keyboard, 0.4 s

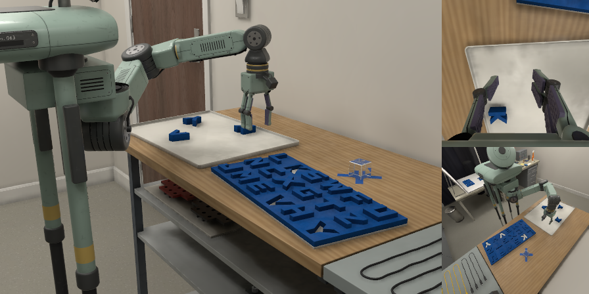R 98 438 1630, 0 100 -1, -86 -1 -52, 63. Base. Camera 517, -1 30 95, 100 2 0

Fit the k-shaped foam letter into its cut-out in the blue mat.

> a18 f2 w102 q2
